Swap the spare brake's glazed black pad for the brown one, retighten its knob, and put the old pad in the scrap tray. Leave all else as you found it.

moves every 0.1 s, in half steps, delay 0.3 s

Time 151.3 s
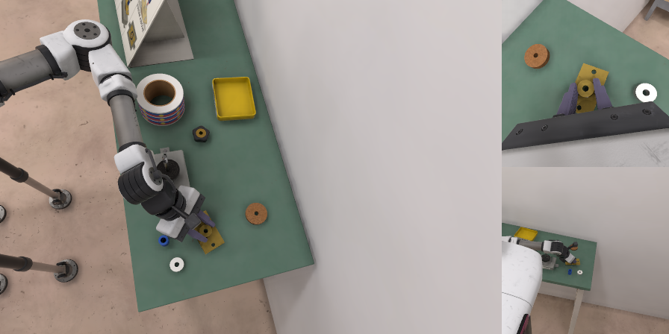C568 R504697281557578474458500409030e433656379

R480398526500516500500
R470404540500518500523
R460416554500518500500
R453428566500518500500
R447446576500518500500
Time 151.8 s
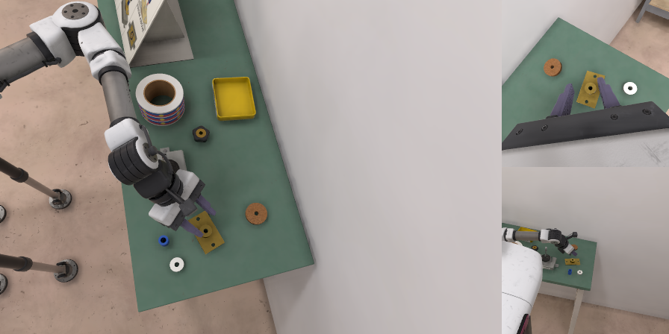C568 R503679283555578470452500412045e431645383

R441462583500518502500e412520553
R439482585500516502500
R441500581500516500500
R457522562
R474544538
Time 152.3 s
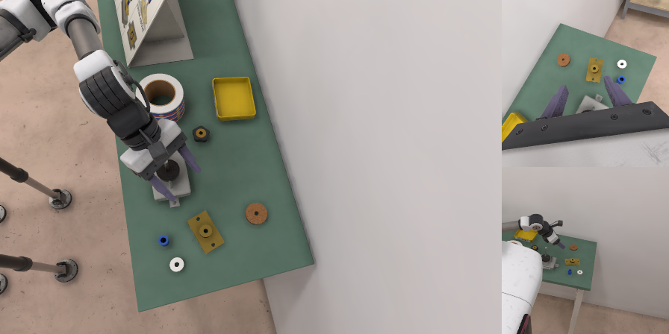C568 R489659302549578461438500422068e412642396

R490568518
R498582506
R500588500
R500584500
R498568500
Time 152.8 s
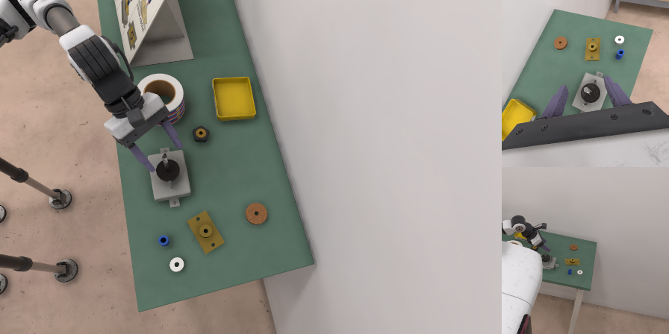C568 R480667316547578457432501427068e394654402

R498548500
R500524500
R500508502
hold
R500500500500500500475
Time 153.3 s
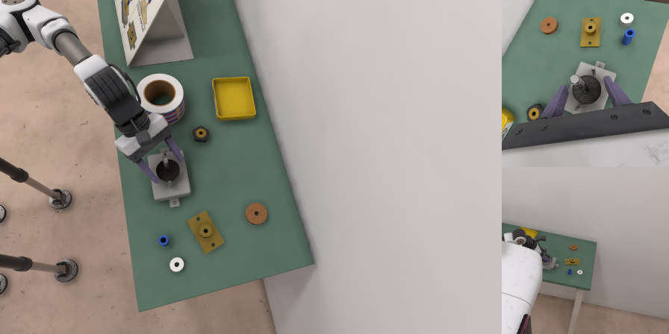C568 R479686316546578457432500427068e389665401

hold
hold
hold
hold
hold
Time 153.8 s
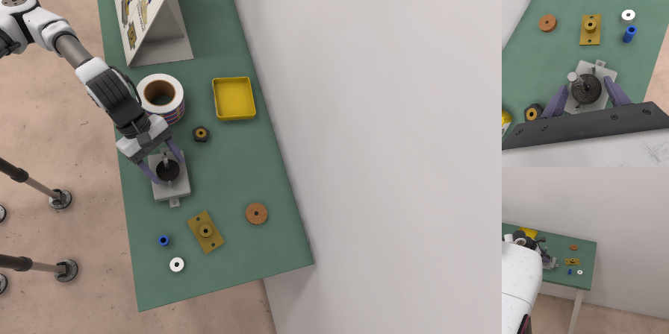C568 R479687316546578458432500427068e389665401

R500498500
R500484500
R500466500
R500446500
R500432500
R500424500
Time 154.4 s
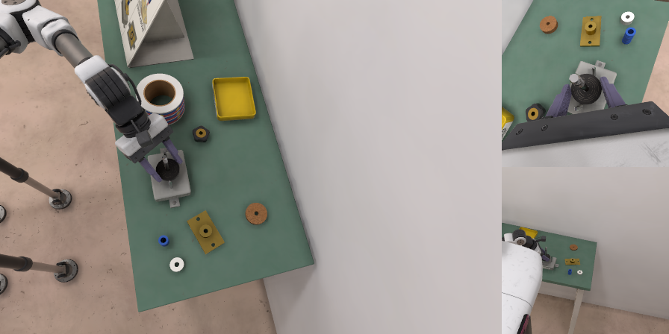C568 R479685316547578458432500426055e389665401

R500424500
R500436500
R500452498
R500474500
hold
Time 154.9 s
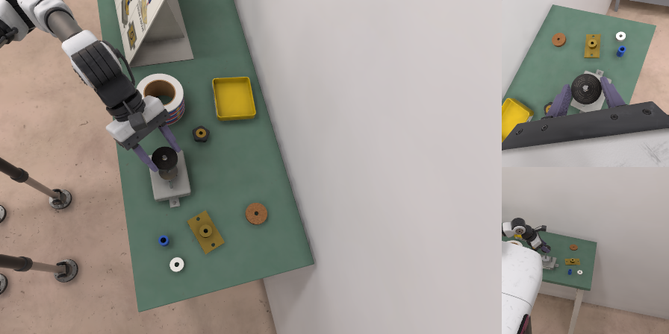C568 R479666316547578458432501426055e393654402

hold
hold
R512486506498494500500
R528474514500484500500
R552486526500476500500e522480494
R570508537500470500500e528492490
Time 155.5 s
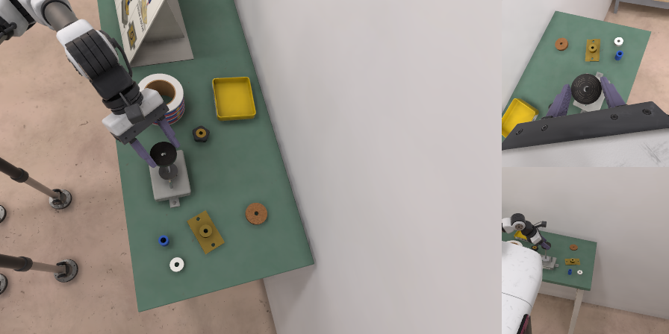C568 R479662316546578458432500427055e395650402

R580532545500466500500
R582544545500462500500
R578554543500462500500
R572562541502462500500
R564572539502462498500
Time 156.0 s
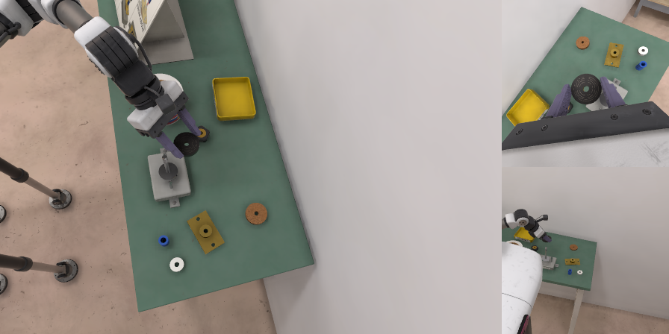C568 R494662323554578468450500413055e400647401

R556578534500462498500
R544584528500466498500
R534588522502470500500
R518580512502480500500
R506564504500492500500
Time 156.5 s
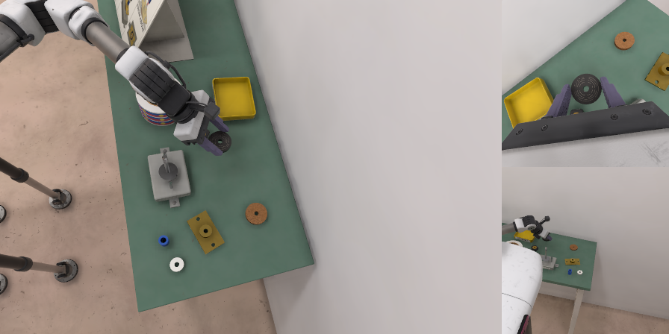C568 R512679334562578488482500402055e407651397

R500546502
R500534500
hold
R498506500
hold
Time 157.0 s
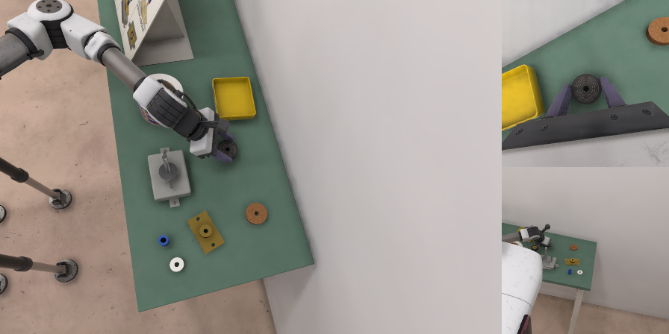C568 R517697337563578498497500400055e410660395

hold
R500504500
R500502500500500502514
R500502500500500502513
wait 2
R500500500
hold
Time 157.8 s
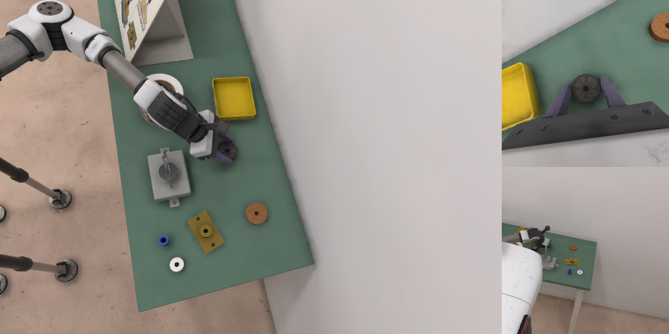C568 R517698337563578498497500400055e409661395

R500496500500502500500
R500480498500508500500
R502462492500516498500
R512452470498538498500
R522454448498562498504
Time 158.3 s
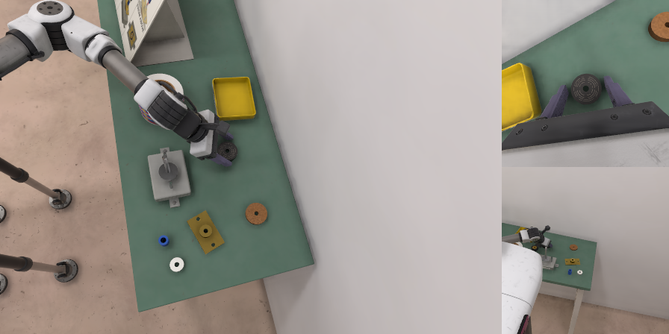C568 R517698336562578497495500400068e410661395

R531460432498574498500
R533470424498578498500
R533480418498580498500e568510455
R533486418498582498500
R531494418496582498500
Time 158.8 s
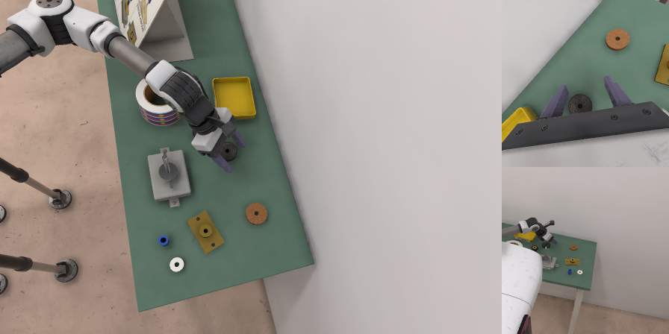C568 R521687325555577468451499413071e413655394

R531498420496580496500
R529504422498578496500
R527510428498574498500
R523518442498556498500
R518528458500534498500
